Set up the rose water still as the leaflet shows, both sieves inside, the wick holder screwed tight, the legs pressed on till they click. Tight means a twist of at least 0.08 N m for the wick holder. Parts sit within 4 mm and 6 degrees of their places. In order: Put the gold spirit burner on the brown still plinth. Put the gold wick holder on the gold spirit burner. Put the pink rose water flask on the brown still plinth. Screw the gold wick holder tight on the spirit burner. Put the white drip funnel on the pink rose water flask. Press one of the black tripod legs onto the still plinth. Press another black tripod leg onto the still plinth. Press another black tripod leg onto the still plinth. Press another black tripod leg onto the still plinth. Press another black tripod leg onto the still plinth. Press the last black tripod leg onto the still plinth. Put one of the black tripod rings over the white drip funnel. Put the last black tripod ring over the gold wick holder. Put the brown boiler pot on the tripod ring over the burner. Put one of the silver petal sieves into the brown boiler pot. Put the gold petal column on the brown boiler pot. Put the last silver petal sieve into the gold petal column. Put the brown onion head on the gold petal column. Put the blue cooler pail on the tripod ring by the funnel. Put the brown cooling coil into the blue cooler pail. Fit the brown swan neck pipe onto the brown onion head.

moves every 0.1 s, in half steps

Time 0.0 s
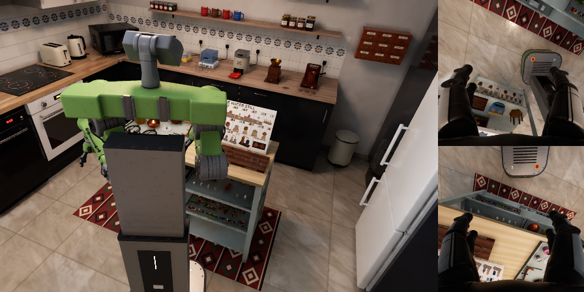C535 R483724554500600500400500499126t518426647i518574647m482574647r482426647e496690483 L349740537500600500600500501126t518574647i518426647m482426647r482574647e397705484

R501500498 L501498498t500499500i500501500m500501500r500499500
R510502511 L496496507500504500500t500494500i500506500m500506500r500494500
R526506530 L487492518500512500500t500488500i500512500m500512500r500488500
R539510547503510490500 L476488532500526500500t500488500i500512500m500512500r500488500
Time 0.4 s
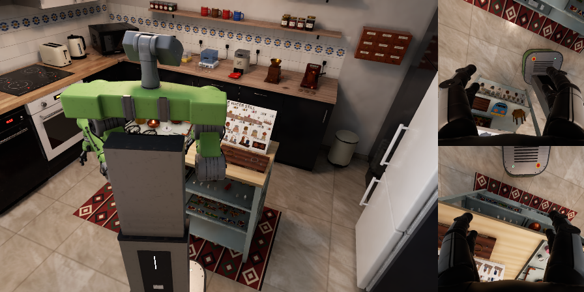C535 R486725558500600500400500500126t518426647i518574647m482574647r482426647e496690486 L347739540500600500600500495115t518565647i518435647m482435647r482565647e395704485

R545514558508526475500 L470484542500540500500t500491500i500511500m500511500r500489500
R555518571512538461500 L461480553499554502500t500494500i500511500m500511500r500489500e459468548
R566520584514544454500 L454476561497562501500t500495500i500511500m500511500r500489500
R581522587515544453500e487518572 L450474563498564499500t500495500i500511500m500511500r500489500
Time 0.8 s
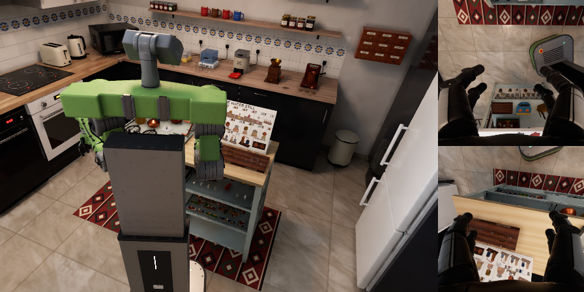C535 R499729573527596503407526527126t518426647i518574647m482574647r482426647e494694498 L339735551500600498591499458093t518556647i518448647m482448647r482552647e387698495

R595524579516544451500e490520566 L446472561498564499500t500494500i500511500m500511500r500489500
R608524554515542456500e500524549 L443472559500566500500t500492500i500511500m500511500r500489500
R618522525515538464500e511530528 L442478556500566500500t500492500i500511500m500511500r500489500e451452557
R627518495511532486500e523526505 L438484556501566498500t500491500i500505500m500505500r500495500
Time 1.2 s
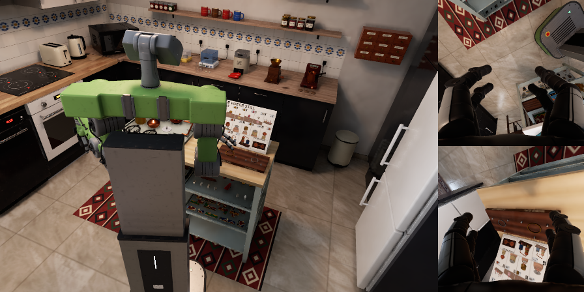C535 R522734583552585498429545553126t518426647i518574647m482574647r482426647e494698509 L327731564501600496561496421072t518548647i518460647m482460647r482540647e376689508

R630514471508522507500e534514490 L432490557504564500500t500491500i500505500m500505500r500495500
R628514451505516519500e539510479 L437498553507560500500t500491500i500503500m500503500r500497500
R624510439503512523500 L447502545507554500500t500501500
R617510431502512520500 L457504532506540501500t500493499i500516497m500516497r500484497
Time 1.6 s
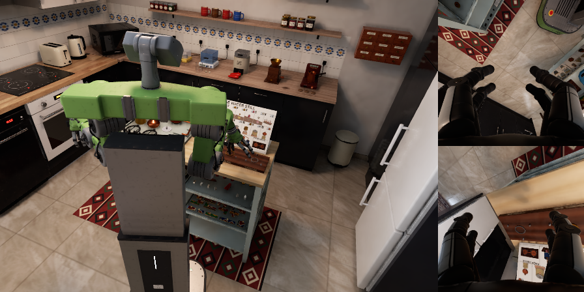C535 R547737573540592495430534563126t518426647i518574647m482574647r482426647e501700505 L314731575501600498525498403061t518541647i518464647m482464647r482536647e365683518

R613508426502510520500 L467504524505524503500t500497500i500501500m500501500r500499500
R610510419500512519500 L481504516t500491499i500509499m500509499r500491499
R606510415501512522500 Lt500499500i500493501m500493501r500507501
R600512409500514523500 L500498500502500501500
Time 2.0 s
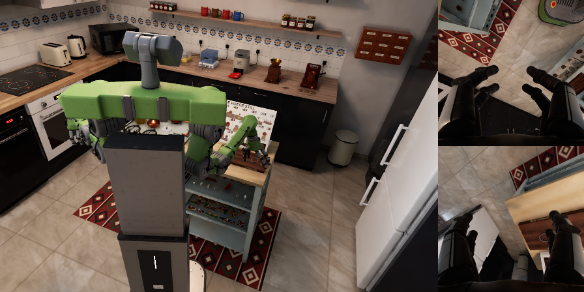C535 R569740557524597493431522569126t518426647i518574647m482574647r482426647e508700501 L311732578500600500518500402049t518534646i518469646m482469646r482531646e362682522

R594512403502514524500
R577512392505520519500
R557514383508530510500
R522516375511538505500
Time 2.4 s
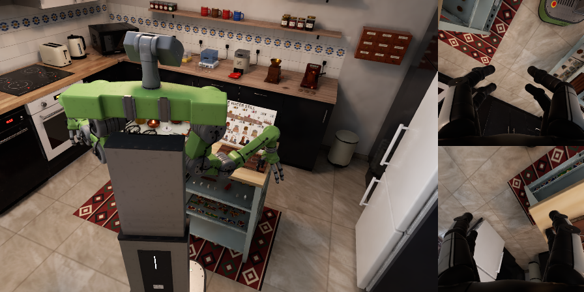C535 R583743534511599496442510581126t518426647i518574647m482574647r482426647e514700497 L311732578500600500518500402055t518535646i518465647m482465647r482535647e362682522

R487516375513542501500
R463514384513544501500
R456512399513544501500
R463510419508534502500e441504471
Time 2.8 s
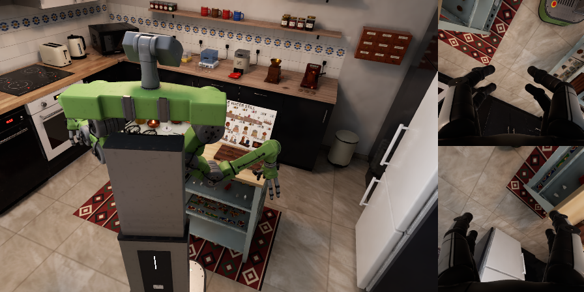C535 R576745512510599503468500595126t518426647i518574647m482574647r482426647e502704486 L311732578500600500518500402055t518535646i518465647m482465647r482535647e362682522

R471510440502518501500
R484508465
R493506484
hold
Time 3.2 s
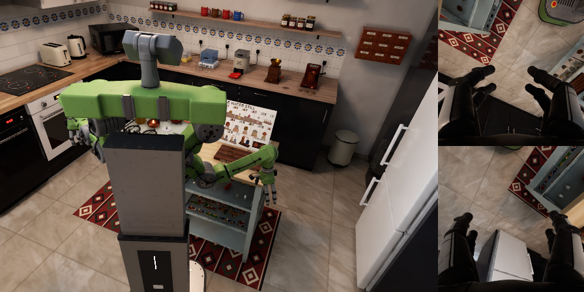C535 R573747506510599503473500596126t518426647i518574647m482574647r482426647e495704484 L311732578500600500518500402055t518536646i518465647m482465647r482535647e362681522

hold
hold
hold
L500498496
R502500497
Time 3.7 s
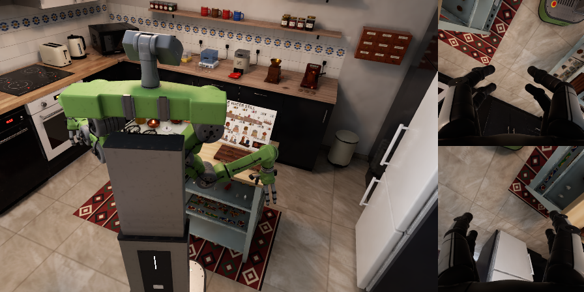C535 R573747506510599502473500596126t518426647i518574647m482574647r482426647e495704484 L311732578500600500518500402055t518536646i518465647m482465647r482535647e362681522

L502498497
L502498497
hold
hold
B500499500
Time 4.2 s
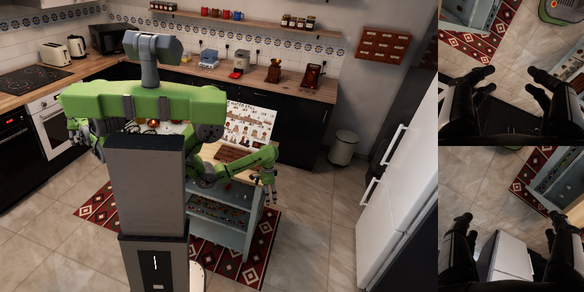C535 R573747506510599502473500596126t518426647i518574647m482574647r482426647e496704484 L311732577500600500518500402055t518536646i518465647m482465647r482535647e362681521

B504494498
B509485494
B516475491
B521465487
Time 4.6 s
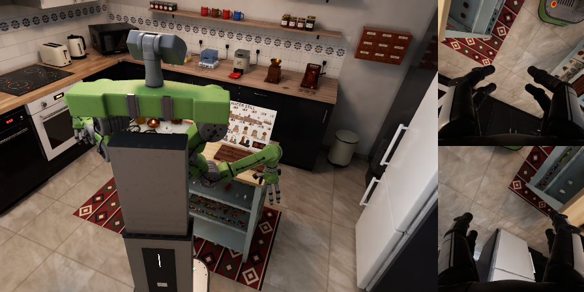C535 R580746507510599503474500597126t518426647i518574647m482574647r482426647e501704486 L319732583501600500516500401055t518536646i518465647m482465647r482535647e368681526

B527456484
R510504503 B530449482
B533444480
B535441479
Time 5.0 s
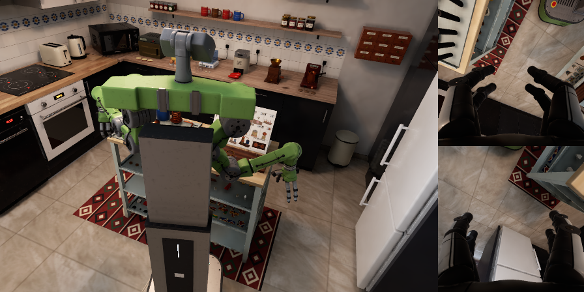C535 R605747513510599502480501598126t518426647i518574647m482574647r482426647e523704496 L348732604500600500511500401055t518536646i518465647m482465647r482535647e392681542

B536441478
B535442479
B532445480
B530449482
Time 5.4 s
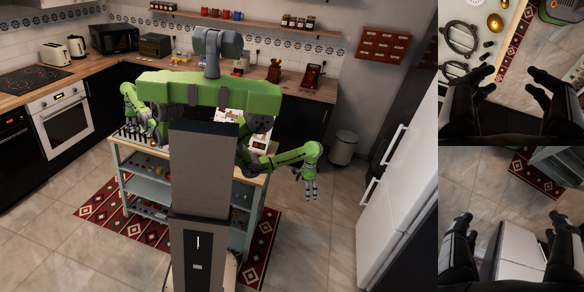C535 R630746516510599501486500599126t518426647i518574647m482574647r482426647e548704505 L380732623500600500505500400055t518536646i518465647m482465647r482535647e421681559

R502502497502500501500 B529456486
B523464488
B516474490
B510484493
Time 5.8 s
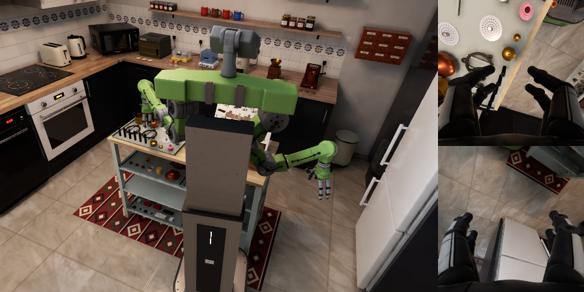C535 R647747521509600501489500599126t518426647i518574647m482574647r482426647e568704511 L400731634500600500501500400055t518536646i518465647m482465647r482535647e441681570

hold
hold
hold
hold
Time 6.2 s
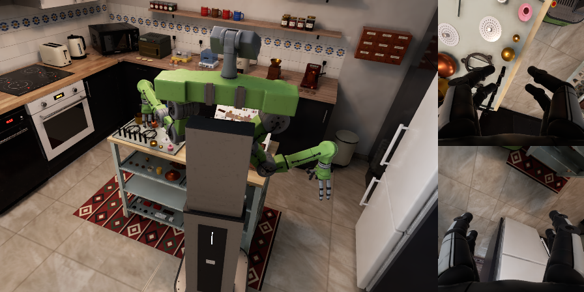C535 R645745518510599502489499599126t518426647i518574647m482574647r482426647e568704511 L399731633501600500501500400055t518536646i518465647m482465647r482535647e442681571

hold
hold
hold
hold
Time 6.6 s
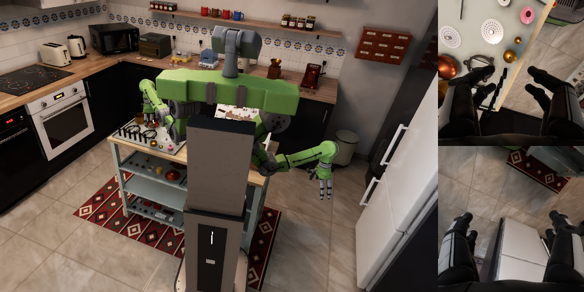C535 R648747520510600501489500599126t518426647i518574647m482574647r482426647e569704511 L401731634500600500501500400055t518536646i518465647m482465647r482535647e442681572

hold
hold
L501526510502508501500
L504548516503516502500
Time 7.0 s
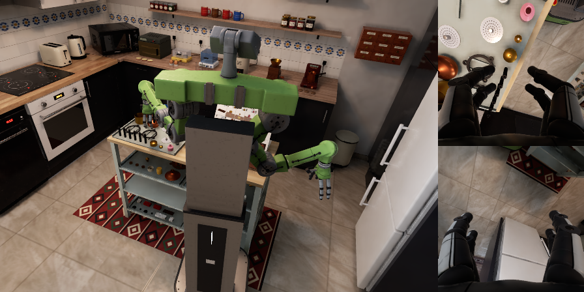C535 R646746519510599501489500599126t518426647i518574647m482574647r482426647e569704511 L400734635500600501498501400055t518536646i518465647m482465647r482535647e442682572

R507506504 L507574516502526501500
L507588511499532502500
L507596500497530501500
L506590494498522499500
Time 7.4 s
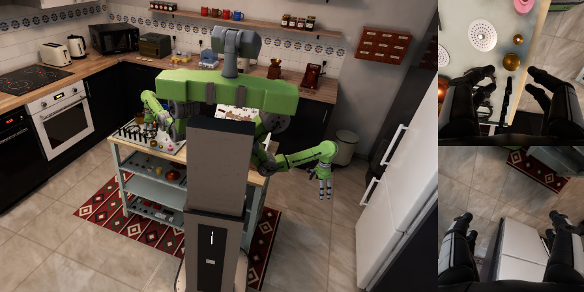C535 R647746520510600501489500599126t518426647i518574647m482574647r482426647e569704511 L401752636500600500478500402055t518536646i518465647m482465647r482535647e442688572

L505574496500512500500
L503556499
L503530502
L503512502
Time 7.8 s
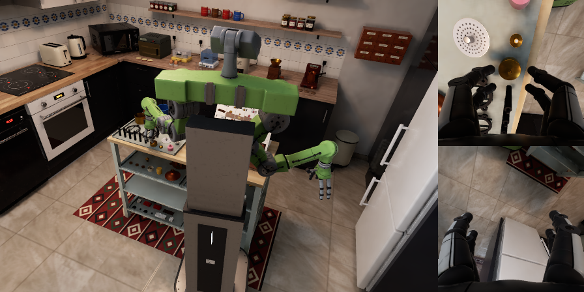C535 R647746519510599501489500599126t518426647i518574647m482574647r482426647e569704511 L401761635500600500475500403055t518536646i518465647m482465647r482535647e443693572

hold
hold
hold
hold
L502504504
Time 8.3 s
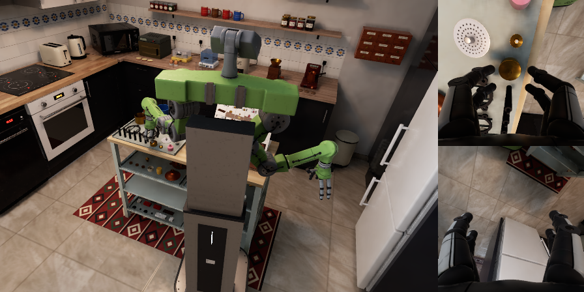C535 R647746519510599501489500599126t518426647i518574647m482574647r482426647e569704511 L401761635500600500475500403055t518536646i518465647m482465647r482535647e443693572

L503506507
L503506507
hold
hold
hold
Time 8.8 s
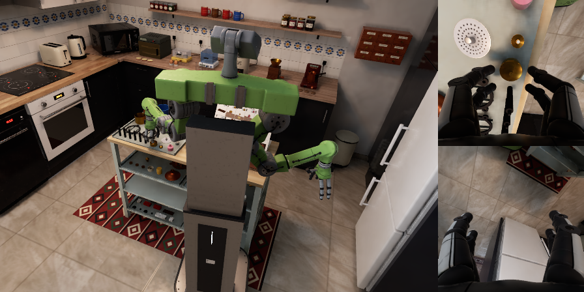C535 R647746519510599501489500599126t518426647i518574647m482574647r482426647e569704511 L402761636500600500475500403055t518536646i518465647m482465647r482535647e443693572

L503520502
L505540503
L505548503
L502540504
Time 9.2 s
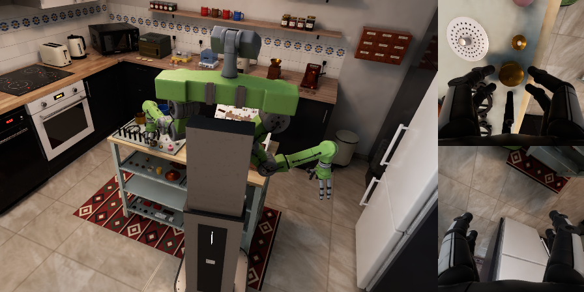C535 R647746519510599501489500599126t518426647i518574647m482574647r482426647e569704511 L402767636500600500475500403055t518536646i518465647m482465647r482535647e443694573

L503524502
hold
hold
Lt500497500i500503500m500503500r500497500
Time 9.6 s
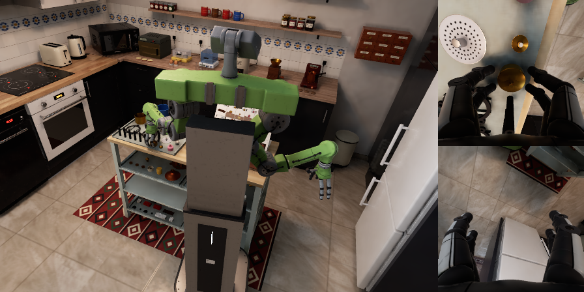C535 R647746519510599501489500599126t518426647i518574647m482574647r482426647e569704511 L402770636500600500475500403055t518536646i518465647m482465647r482535647e443695573

Lt500492500i500508500m500508500r500492500
L501504503t500488500i500512500m500512500r500488500
Lt500488500i500512500m500512500r500488500
Lt500488500i500512500m500512500r500488500
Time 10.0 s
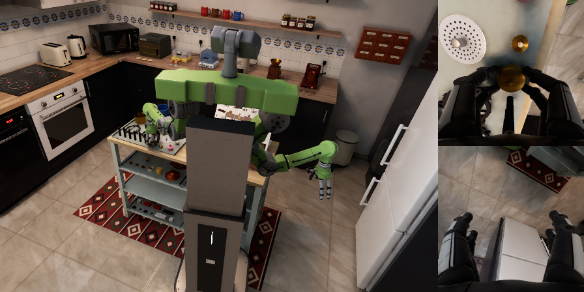C535 R647746519510599501489500599126t518426647i518574647m482574647r482426647e569704511 L402770636500600500475500403035t518525647i518474647m482474647r482526647e443695573

Lt500496498i500506498m500506498r500494498
Lt500488495i500518493m500518493r500483493
Lt500481491i500530486m500529486r500472487
Lt500478491i500531486m500531486r500470486
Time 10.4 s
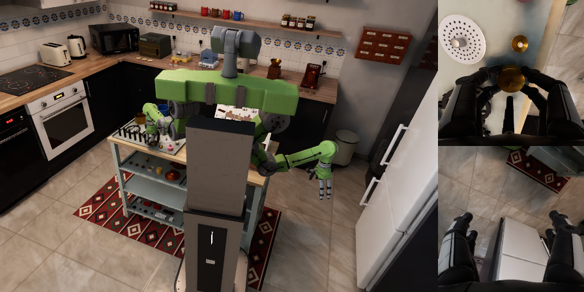C535 R647746519510599501489500599126t518426647i518574647m482574647r482426647e569704511 L402770636500600500475500403030t519523646i518477646m482477646r482523646e443695573

Lt500485495i500522492m500521492r500479492
Lt499486495i500520493m500519493
Lr500480493
hold
L501498503
L503482502
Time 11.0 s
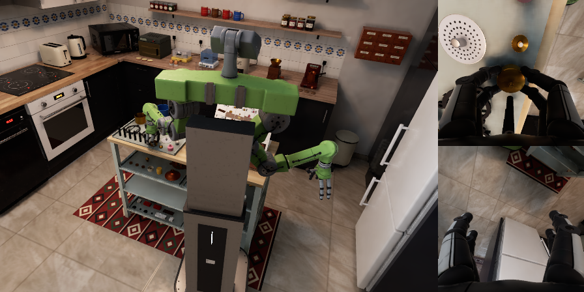C535 R647746519510599501489500599126t518426647i518574647m482574647r482426647e569704511 L402770636500600500475500403030t519523646i518477646m482477646r482523646e443695573

L506462501
L521442501
L543430498500504500500t500484494i500524491m500523491r500477491
L578436496500516500500t500482493i500527489m500526490r500473489
